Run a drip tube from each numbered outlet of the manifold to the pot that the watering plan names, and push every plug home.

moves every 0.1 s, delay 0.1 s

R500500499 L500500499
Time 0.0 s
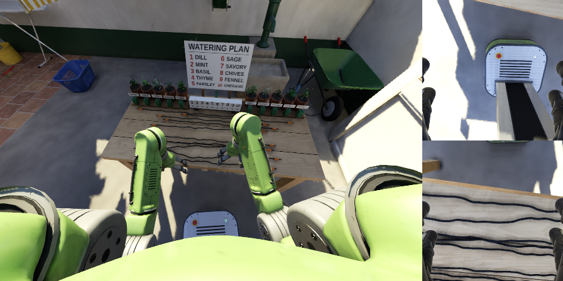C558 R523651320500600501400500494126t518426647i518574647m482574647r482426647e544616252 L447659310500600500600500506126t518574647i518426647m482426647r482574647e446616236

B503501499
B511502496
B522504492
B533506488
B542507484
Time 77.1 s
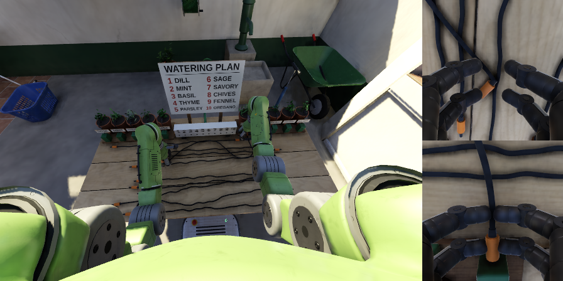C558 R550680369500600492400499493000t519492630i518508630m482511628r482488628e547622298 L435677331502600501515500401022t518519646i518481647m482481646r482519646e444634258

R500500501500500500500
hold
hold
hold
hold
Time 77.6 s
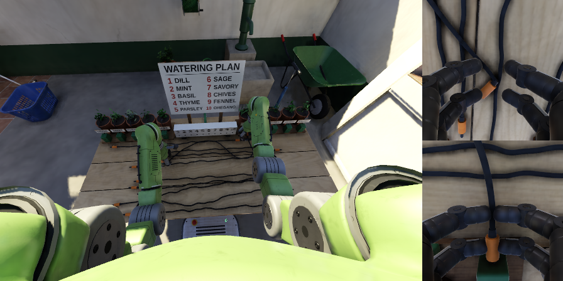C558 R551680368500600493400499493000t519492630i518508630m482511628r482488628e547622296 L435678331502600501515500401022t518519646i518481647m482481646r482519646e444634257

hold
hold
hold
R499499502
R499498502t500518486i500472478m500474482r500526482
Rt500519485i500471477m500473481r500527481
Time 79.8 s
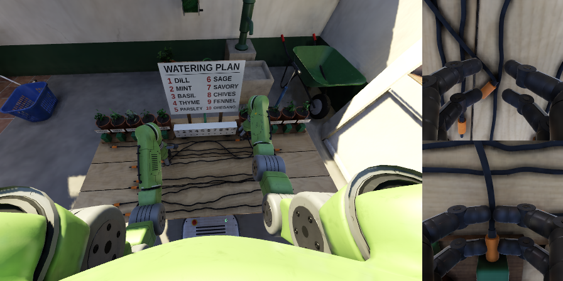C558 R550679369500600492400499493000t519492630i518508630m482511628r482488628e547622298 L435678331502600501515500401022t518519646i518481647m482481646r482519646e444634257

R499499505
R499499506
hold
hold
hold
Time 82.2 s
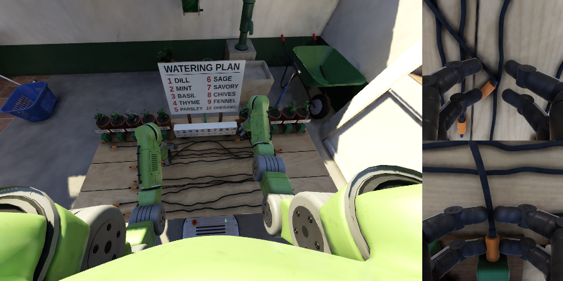C558 R551679369500600493400499493012t518484630i518513629m482515629r482485629e547622297 L435678331502600501515500401022t518519646i518481647m482481646r482519646e444634257

Rt500497500i500505500m500504501r500496501
Ri500501500m500500501
Rt500501500m500499500r500501500
hold
hold
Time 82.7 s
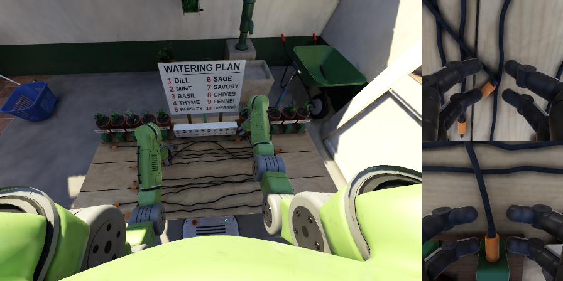C558 R550680369500600492400499493025t518479630i518521630m482520631r482479631e547622297 L435678330502600501515500401022t518519646i518481647m482481646r482519646e444634256

R500494500e500503502 L500499499e500504503
R500488500 L501498499
R499483498501500501500 L501497499
R497483494502500503500 L500496499
R493486491503501504500 L500497499
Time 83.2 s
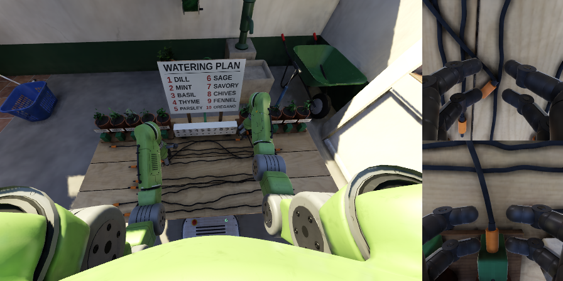C558 R550674368499600493400498493025t518480630i518520630m482520630r482480631e547621296 L435676330502600501515500401022t518519646i518481647m482481646r482519646e444634256

R488489489504501505500 L500497499
R483493488504501506500 L500497499
R480495488503500506500 L500497499
R479497489503500505500 L500496500
R480498490503501504500 L500496500
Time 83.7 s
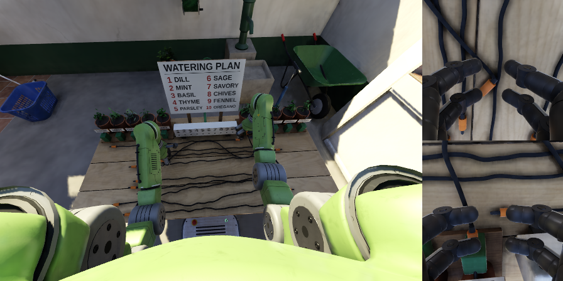C558 R543669364491600500401491493025t518480630i518520630m482520630r482480631e546624289 L435674330502600501515500401022t518519646i518481647m482481646r482519646e444633257

R484499492 L500497499
R489499494501500502500
hold
L500499499
hold
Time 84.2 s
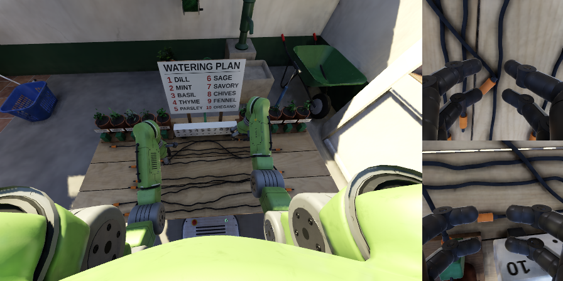C558 R536669361486599503401487494025t518480630i518520630m482520630r482480631e545626285 L435673330502600501515500401022t518519646i518481647m482481646r482519646e444633257

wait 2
Lt500508503i500492503m500492503r500508503
Lt500525505i500475505m500475505r500526505
Lt500543503i500457503m500457503r500543503
Lt500542498i500454497m500454497r500546497
Lt500532495i500467495m500467495r500533495
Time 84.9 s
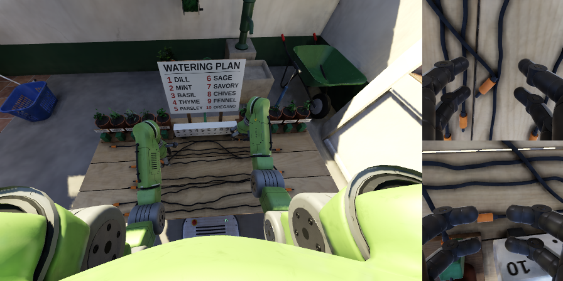C558 R536669361486599503401486494025t518480630i518520630m482520630r482480631e545626285 L435673330502600501515500401085t518551651i518450652m482450652r482550652e444633257

hold
Lr500506498
hold
hold
L498500498500504500500t500494500i500502500m500503500r500498500
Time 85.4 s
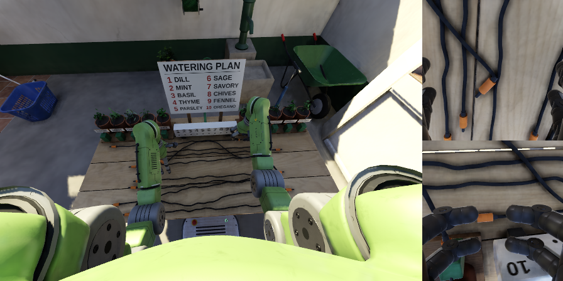C558 R536669361486599503401486494025t518480630i518520630m482520630r482480631e545626285 L435673330502600501515500401126t518575647i518426647m482426647r482574647e444633257

L497500497500508500500t500488500i500508500m500508500r500492500
L496500496500511500500t500488500i500511500m500512500r500488500
L495500496500514500500t500490500i500510500m500511500r500489500
L495501496500516500500t500493500i500510499m500511500r500489500
L495501497500516500500t500495500i500510500m500511500r500489500
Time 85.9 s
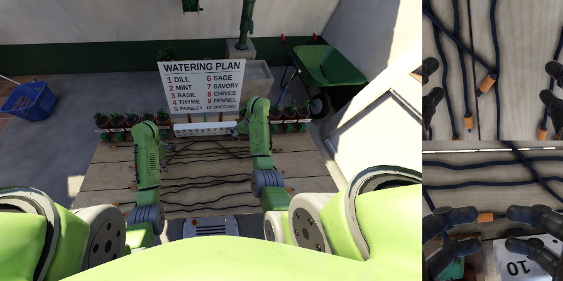C558 R536669361486599503401486494025t518480630i518520630m482520630r482480631e545626285 L433674329502600500500500400108t518561647i518437647m482438647r482562647e444632256

L496502497500516500500t500496500i500510500m500511500r500489500
L496502497500517500500t500495500i500511500m500511500r500489500
L496502497500517500500t500493500i500511499m500511496r500489497
L496502497500517500500t500492500i500510495m500511492r500489493
L497503497500517500500t500492500i500511489m500512487r500488487
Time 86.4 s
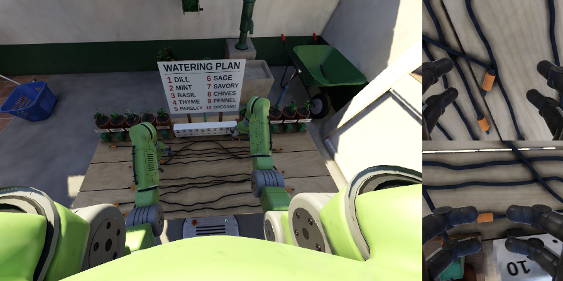C558 R536669361486599503401486494025t518480630i518520630m482520630r482480631e545626285 L431675328502600499471500404084t518553647i518453647m482454646r482546646e444631255

L498504497500517499500t500492496i500512485m500512487r500489486
L499504498500516499500t500491493i500511488m500511491r500490490
L498505498500516500500t500491490i500511494m500510496r500490496
L499506498500517500500t500489487i500510498m500506499r500490499
L499506499500517500500t500490491i500506500m500505500r500495500
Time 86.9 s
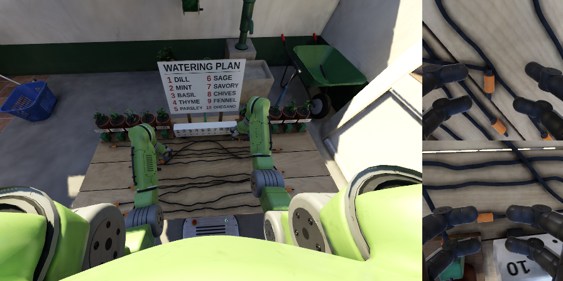C558 R536669361486599503401486494025t518480630i518520630m482520630r482480631e545626285 L430677327503600499444500417052t518538640i518471631m482473631r482528631e444631255

L499507499500517500500t500492495i500506500m500505500r500495500
L500509499500516500500t500493498i500505500m500505500r500496500
L501514499500515500500t500493499
L501517500500513500500t500494500
L503517501500509500500t500496500
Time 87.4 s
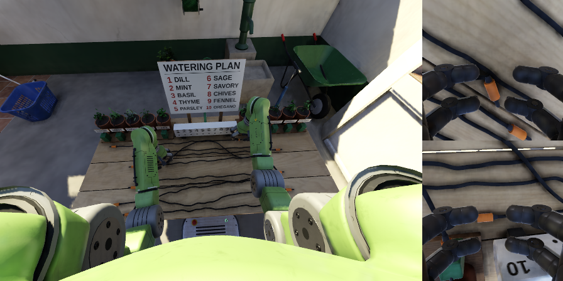C558 R536669361486599503401486494025t518480630i518520630m482520630r482480631e545626285 L430683327502600497420500439027t518524631i518481631m482480631r482520631e444632254

L505514503501505500500t500499500
L505507502t500497498i500506497m500506497r500494497
L502502500t500498500i500500499m500501500r500500499
Li500498501m500499500r500501500
hold
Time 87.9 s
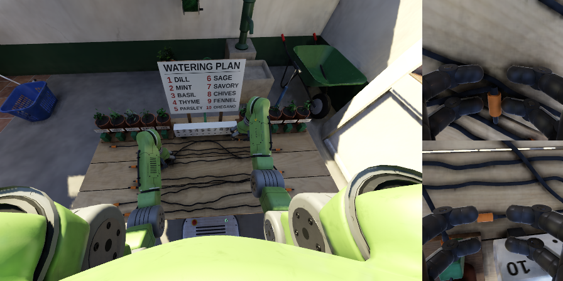C558 R536669361486599503401486494025t518480630i518520630m482520630r482480631e545626285 L431688328502600498417500445020t518519630i518484629m482483630r482517629e444633254

hold
hold
hold
L501501499i500498501
L501502499
